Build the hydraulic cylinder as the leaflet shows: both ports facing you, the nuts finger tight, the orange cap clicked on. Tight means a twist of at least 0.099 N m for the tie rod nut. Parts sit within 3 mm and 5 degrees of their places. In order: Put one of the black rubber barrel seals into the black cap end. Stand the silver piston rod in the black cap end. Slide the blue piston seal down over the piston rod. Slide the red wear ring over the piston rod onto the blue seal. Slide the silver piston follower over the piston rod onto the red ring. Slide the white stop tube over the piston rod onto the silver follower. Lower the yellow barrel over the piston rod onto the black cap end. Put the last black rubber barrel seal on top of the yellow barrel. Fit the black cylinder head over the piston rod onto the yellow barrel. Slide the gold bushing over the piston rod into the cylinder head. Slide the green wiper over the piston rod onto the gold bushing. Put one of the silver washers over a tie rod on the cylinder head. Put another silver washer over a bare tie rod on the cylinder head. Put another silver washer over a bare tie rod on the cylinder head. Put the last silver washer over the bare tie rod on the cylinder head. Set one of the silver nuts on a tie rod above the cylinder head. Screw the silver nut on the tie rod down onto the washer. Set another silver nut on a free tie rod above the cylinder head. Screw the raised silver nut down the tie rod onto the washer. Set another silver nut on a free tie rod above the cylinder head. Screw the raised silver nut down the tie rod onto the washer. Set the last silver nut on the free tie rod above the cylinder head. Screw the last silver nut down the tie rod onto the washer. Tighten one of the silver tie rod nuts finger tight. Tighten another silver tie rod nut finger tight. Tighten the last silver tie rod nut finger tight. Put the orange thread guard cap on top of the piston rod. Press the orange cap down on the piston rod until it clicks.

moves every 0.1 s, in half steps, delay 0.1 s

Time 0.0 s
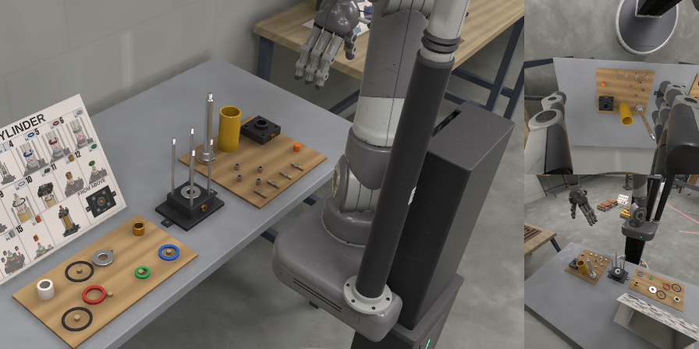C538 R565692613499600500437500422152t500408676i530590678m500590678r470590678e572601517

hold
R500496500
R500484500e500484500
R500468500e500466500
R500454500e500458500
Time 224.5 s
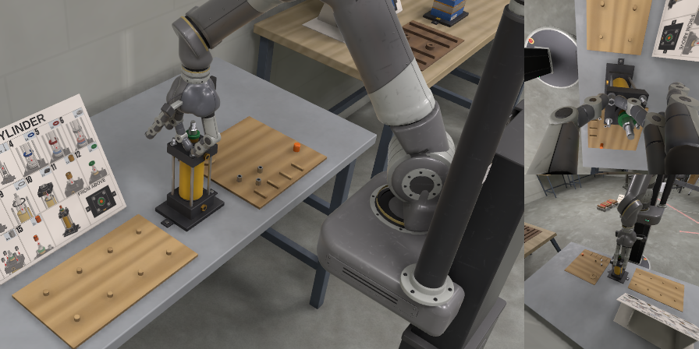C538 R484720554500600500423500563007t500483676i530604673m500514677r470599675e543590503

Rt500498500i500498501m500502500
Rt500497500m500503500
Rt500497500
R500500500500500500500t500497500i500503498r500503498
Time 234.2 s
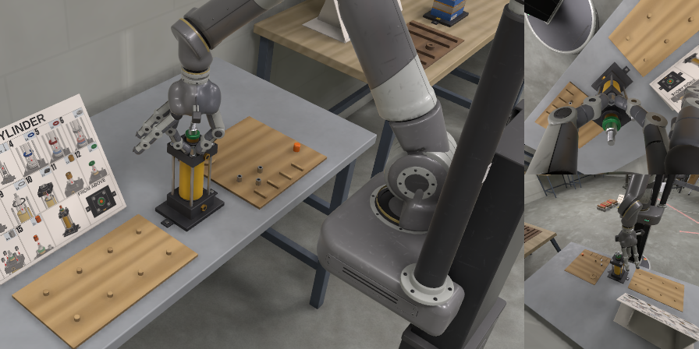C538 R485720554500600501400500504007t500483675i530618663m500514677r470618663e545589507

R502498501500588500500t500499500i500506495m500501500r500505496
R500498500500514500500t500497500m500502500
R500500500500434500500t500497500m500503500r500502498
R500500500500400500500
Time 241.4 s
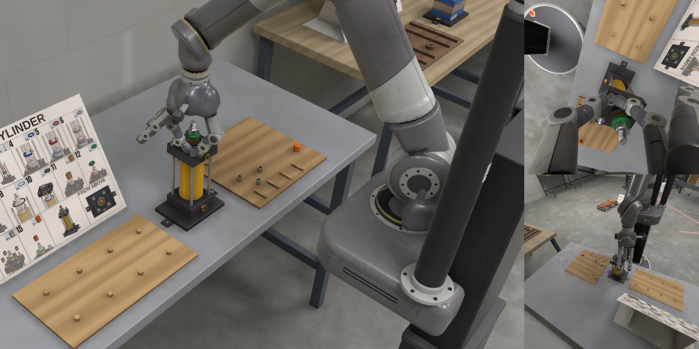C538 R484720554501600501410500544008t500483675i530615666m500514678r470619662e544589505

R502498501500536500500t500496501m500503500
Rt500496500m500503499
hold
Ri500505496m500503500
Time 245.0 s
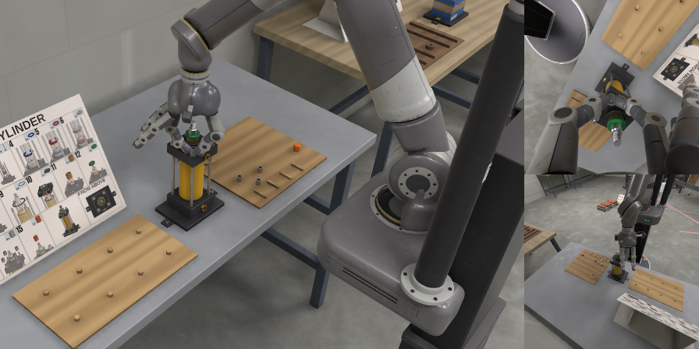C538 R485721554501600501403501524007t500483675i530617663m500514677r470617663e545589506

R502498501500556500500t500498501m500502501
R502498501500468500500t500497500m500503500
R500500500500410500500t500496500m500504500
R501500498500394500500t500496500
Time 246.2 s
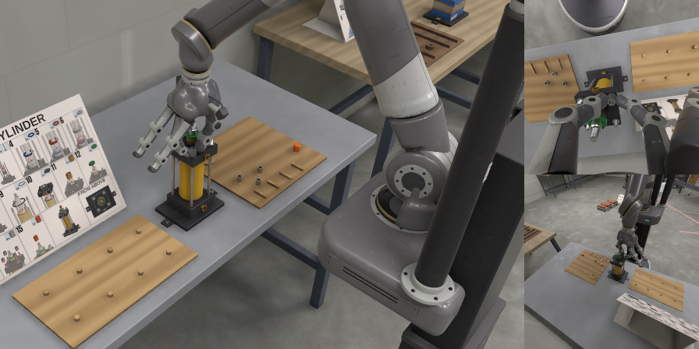C538 R485720554500600501416500445010t500482676i530624657m500516679r470625657e548588511

R500498500500606500500t500515494i500491507m500478490r500493506
R502498501500604500500i500492506r500492506
R502498501500604500500t500507498i500500501m500489496r500498501e484504475
R502498501500606500500t500499500i500505496m500499500r500504496
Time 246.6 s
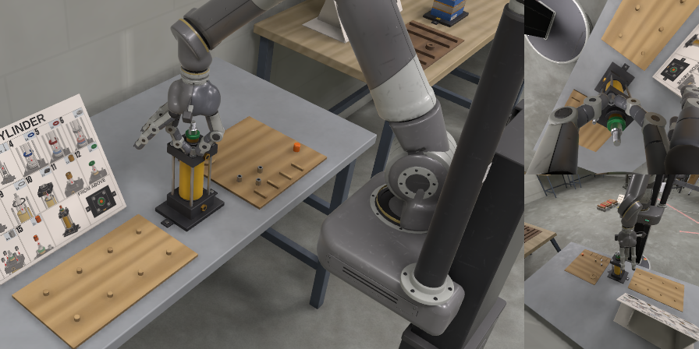C538 R485720554501600501403501524007t500483676i530616664m500514678r470616664e545589507

R502498501500580500500t500498500m500501500
R502498501500536500500t500497500i500504497m500502500r500504497
Rt500496499m500503499
Rt500496500
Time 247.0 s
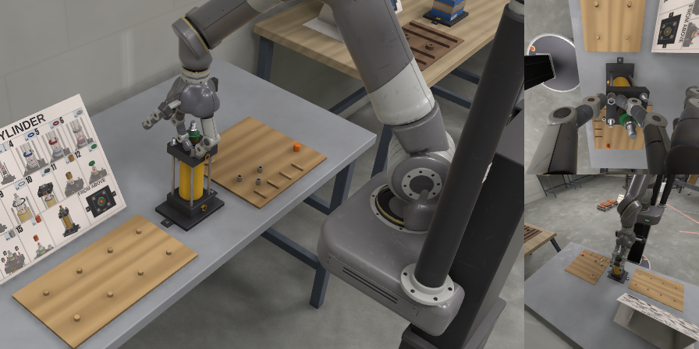C538 R484720555501600500425500566012t500480676i530622659m500516678r470621659e542590503

Rt500498500m500502500
R500502500500474500500i500501499m500503500r500501499
R500502500500432500500i500502498r500502498
R501500498500404500500r500503498
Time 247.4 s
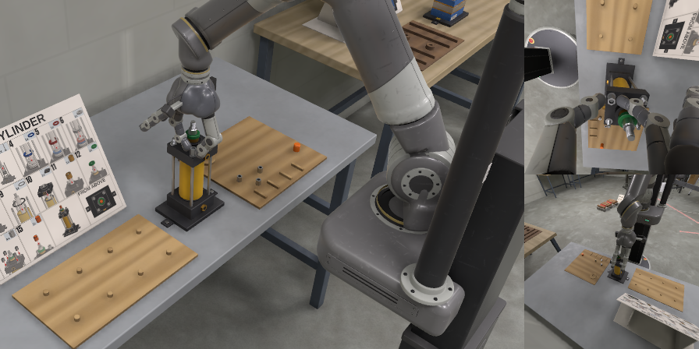C538 R485720555501600500415501553018t500478676i530622659m500519678r470622659e543590504

R501498498500396500500
R501500498500394500500i500501499
R500500500500394500500
R500500500500396500500t500505500m500496500e511498514
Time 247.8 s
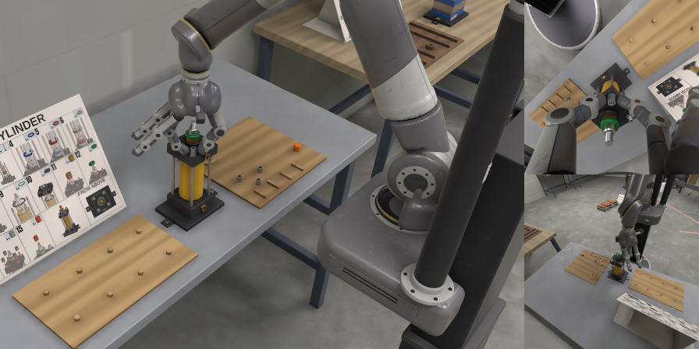C538 R485720554500600501403501475019t500478676i530624657m500520678r470625657e546589509

R500500500500396500500
R500500500500444500500t500505500m500496500
R500498500500532500500t500501500m500496500
R498500499500590500500t500501500m500499500
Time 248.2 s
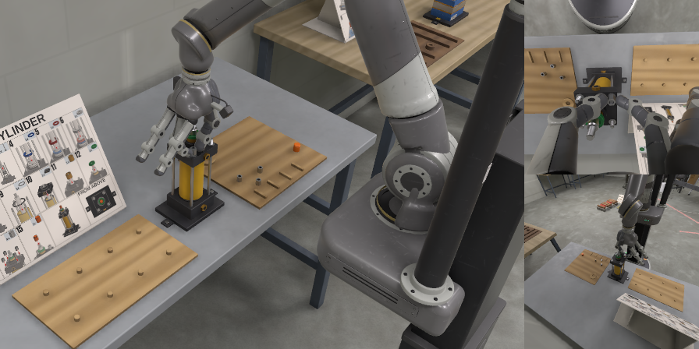C538 R485720554500600501428500430012t500481676i530624657m500517678r470625657e549588512

R497500500500606500500t500506498i500497502m500491497r500498501
R499500502500606500500t500511495i500493506m500485493r500495505
R502500501500606500500t500515494i500492506m500480491r500493506
R502498501500604500500t500507497i500498501m500491496r500498502e484504475
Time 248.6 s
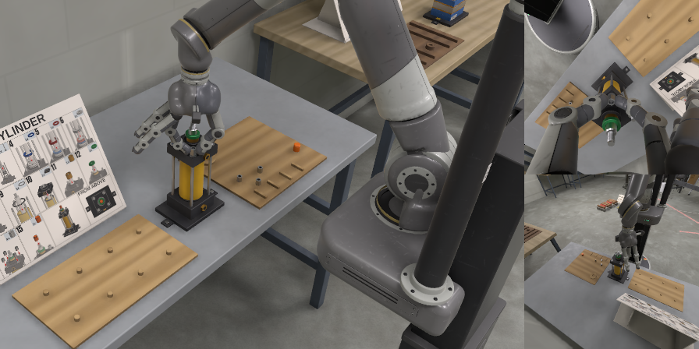C538 R485720554501600501400501504008t500483676i530620661m500514677r470621660e546589508

R502498501500604500500t500498501i500505496m500501501r500503497
R500498500500556500500t500497501m500502501
R500498500500468500500t500496500i500504497m500503500
R500500500500410500500t500496500m500504500
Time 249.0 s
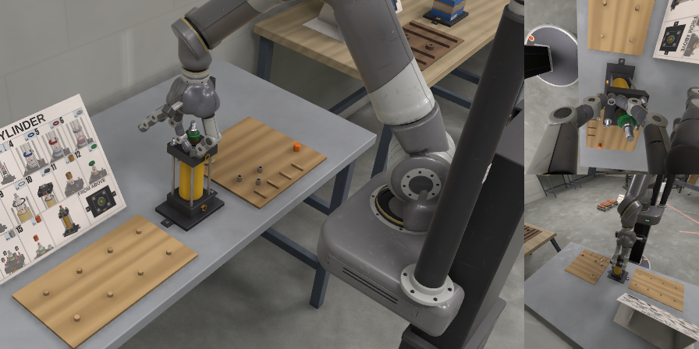C538 R484720554501600501415501553012t500481676i530623658m500516678r470622659e543590504

R500500500500396500500m500503500
R501500498500394500500r500501499
R501500498500394500500i500501499m500501500
R501500498500396500500t500506500m500495500r500501499
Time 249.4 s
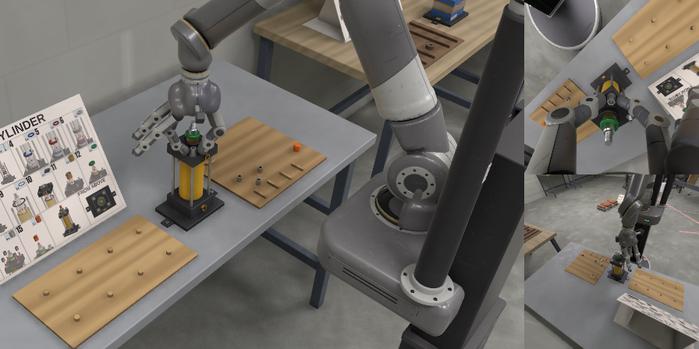C538 R485720554500600501403501475018t500478676i530623658m500519678r470623658e546589508

R501500498500396500500i500501499
R500500500500444500500t500506500m500495500
R499500502500532500500t500501500m500495500e490500490
R499500502500590500500t500504498i500500501m500495498r500500501
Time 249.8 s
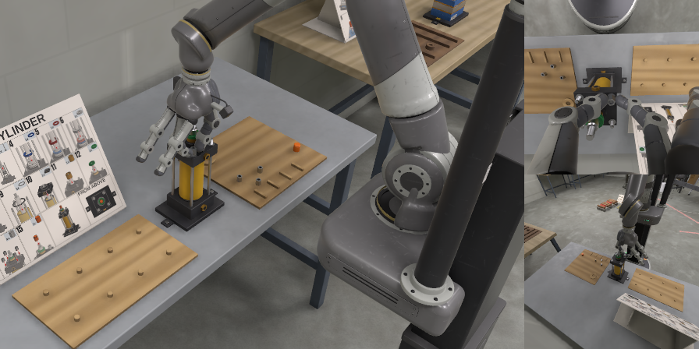C538 R485720554500600501428501431011t500482677i530624657m500516679r470624657e549588512

R497500500500606500500t500509496i500495505m500487494r500496503
R500500500499606502500t500515493i500493506m500480490r500493506
R502500501500604500500t500515493i500491508m500480490r500492506
R502498501500604500500t500507497i500499501m500490496r500499501
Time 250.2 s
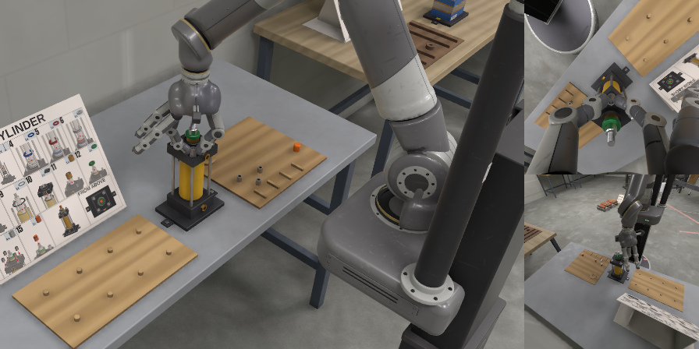C538 R485720554500600501400500504007t500483676i530619662m500514678r470620661e546589508

R500498503500604500500t500499501i500506495m500500501r500505496e483504473
R502498501500556500500t500497500m500502500
R500498500500468500500t500496500m500503500
R500500500500412500500t500496500m500503499
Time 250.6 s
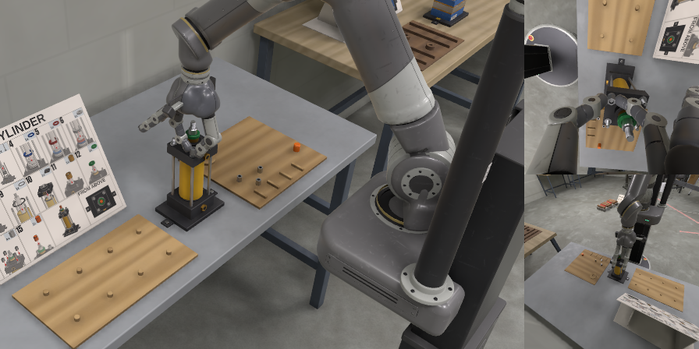C538 R484720554501600501415500553012t500481676i530623659m500516678r470622659e543590503

R500500500500396500500t500496500m500503500
R501500498500394500500t500498500m500503500
R501500498500394500500r500501499
R501500498500396500500t500505500i500501499m500495500r500502499
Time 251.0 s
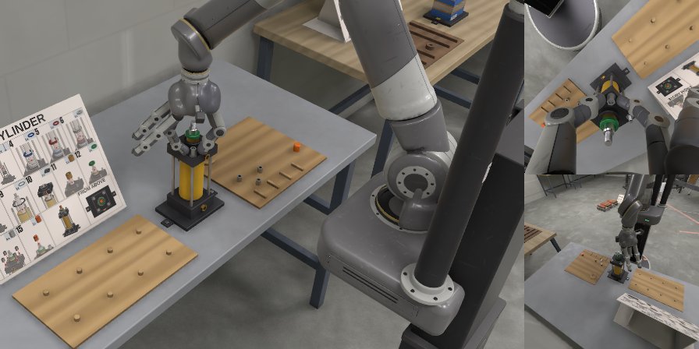C538 R485720554500600501403500475018t500477676i530624658m500519678r470623658e546589508

R501500498500396500500m500495500
R500500500500444500500t500505500m500495500
R499500502500532500500t500501500m500495500
R499500502500590500500t500503498m500495498r500499501e485502477
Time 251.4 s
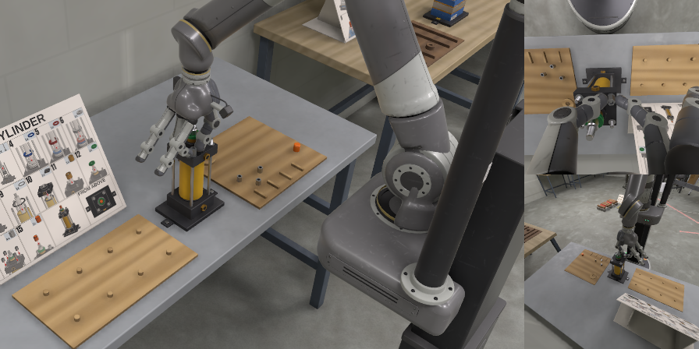C538 R485720554500600501428500431011t500481676i530623658m500516678r470625657e549588512

R499500502500606500500t500508497i500498501m500488495r500495504
R500500500500606500500t500513495i500494505m500481491r500493506
R502498501500604500500t500514494i500492507m500480490r500493506
R502498501500604500500t500507498i500500501m500490496r500499501
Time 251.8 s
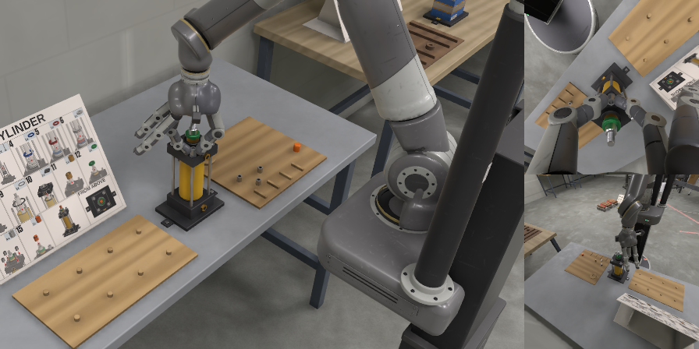C538 R485720554500600501400500504007t500483675i530616664m500514678r470620661e545589508

R502498501500604500500t500499500i500506495m500500501r500504496
R502498501500580500500t500497500m500502500
R502500501500536500500t500496500i500506495m500503500
R500500500t500496500m500503499
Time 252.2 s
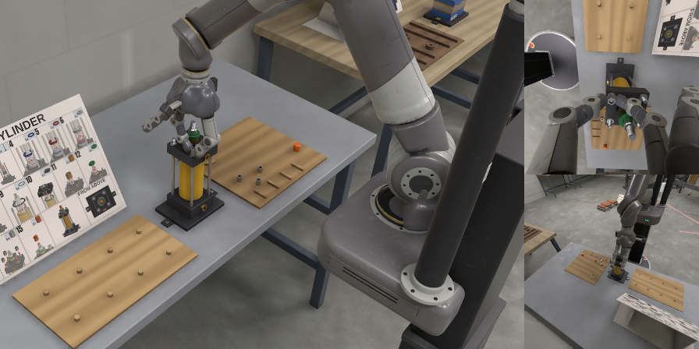C538 R484720555501600500424500565012t500481676i530619662m500516678r470622659e543590504

hold
Rt500499500i500503497m500503500r500501500
R500500500500500500500i500504497r500501499
R500500500500492500500
R500500500500454500500i500504496
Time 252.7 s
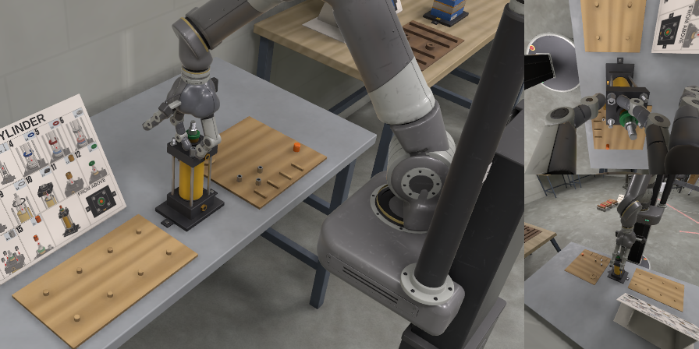C538 R484720555501600500425500566018t500478676i530621661m500519678r470625657e543590504

R501500498500414500500r500503497
R501500498500398500500r500503497e513496516
R500500500500396500500r500503497
R500500500500396500500
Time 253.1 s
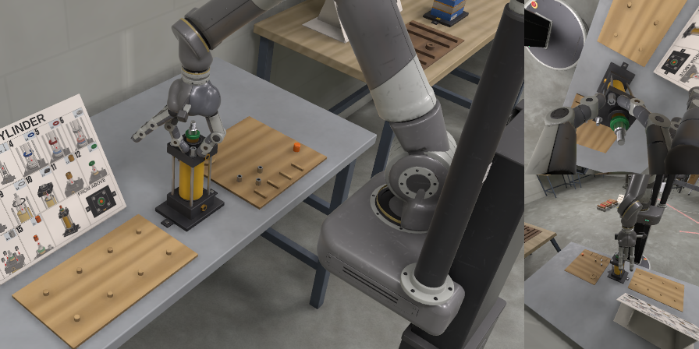C538 R485720554500600501401500516019t500478676i530624657m500520678r470619662e545589507

R500498500500396500500t500504500m500496500r500507494
R501498498500396500500t500505500m500495500
R501500498500412500500t500505500m500495500
R500500500500488500500t500501500m500495500
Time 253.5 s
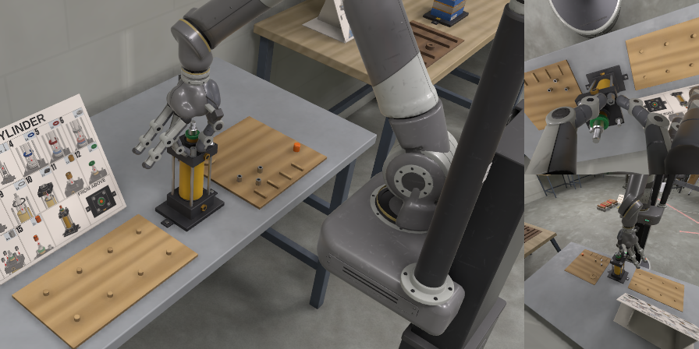C538 R485720554500600501421500438013t500480676i530625657m500517678r470622659e548588511

R499500502500566500500t500501500m500499500
R499502502500600500500t500506498i500497502m500491496r500498501
R500502500500606500500t500511495i500493506m500484492r500495505e483504473
R500500500500606500500t500515494i500492506m500479490r500493506
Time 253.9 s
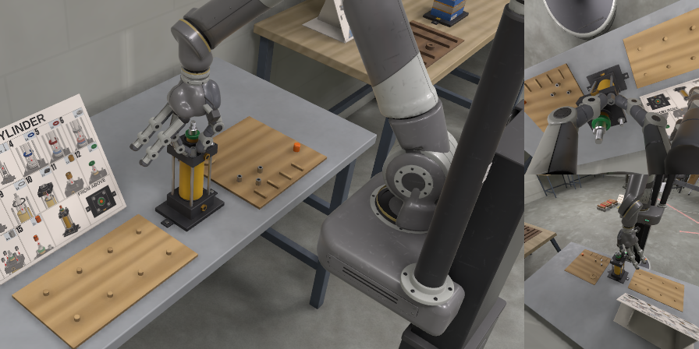C538 R485720554500600501407500463010t500481676i530624658m500515678r470624658e547588510

R500498500500604500500t500510496i500495504m500485494r500495504
R502498501500604500500t500503499i500502498m500495498r500501499
R502498501500590500500t500498500i500505496m500501500r500504496
R502498501500514500500t500497500i500505496m500502500
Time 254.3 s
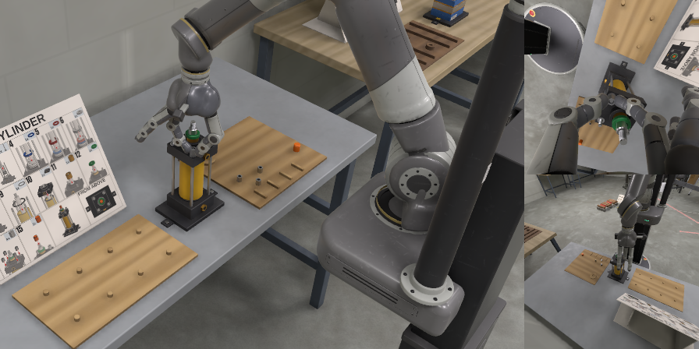C538 R485720554501600501410500544008t500483675i530617662m500514678r470618662e544590505

R500500500500432500500t500496500m500503500
R500500500500398500500t500496500m500503500
R500498500500394500500
R501498498500396500500i500501499m500502500r500501499e513496516
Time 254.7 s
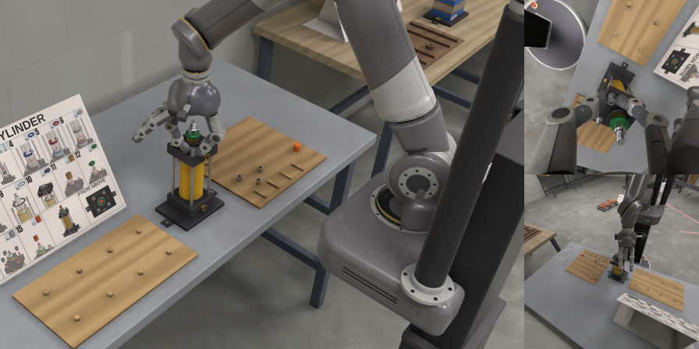C538 R485720554500600501401500516015t500479676i530622659m500518678r470622659e545589507

R501500498500396500500t500504500i500503498m500496500r500503498
R500502497500394500500
R500500500500410500500m500495500
R500500500500488500500t500499500m500495500
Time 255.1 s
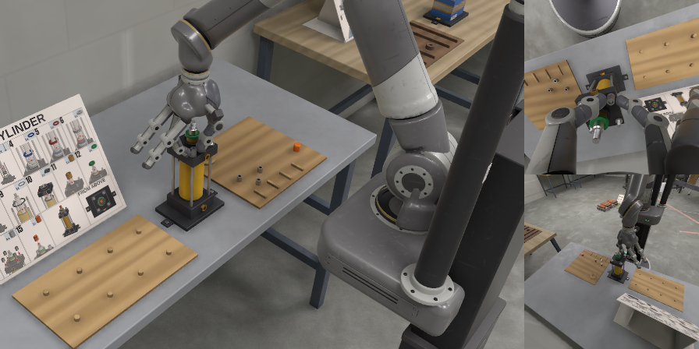C538 R485720554500600501421500438013t500480676i530625656m500516678r470625656e548588511

R499500502500568500500t500502499i500499501m500497499r500499501
R499500502500600500500t500508497i500497503m500489495r500497503
R499500502500606500500t500513495i500493506m500482491r500493506
R502500501500606500500t500514495i500491507m500480491r500491508e483502473
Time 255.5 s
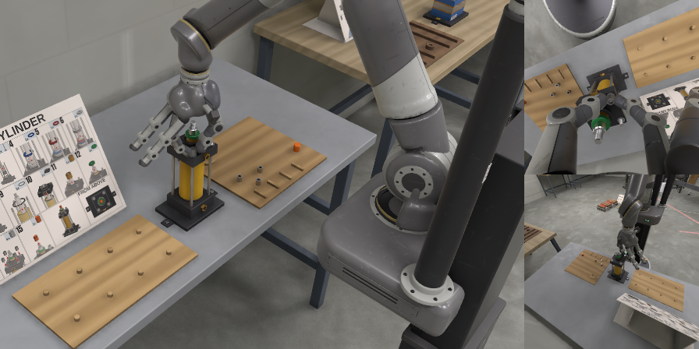C538 R485720554500600501407500463009t500481675i530624657m500514678r470624657e547589510

R502498501500606500500t500510496i500495504m500485493r500495504
R502498501500604500500t500503499i500503498m500495498r500502498
R502498501500588500500t500498500i500506496m500501500r500506495
R502498501500514500500t500497500i500505496m500502500
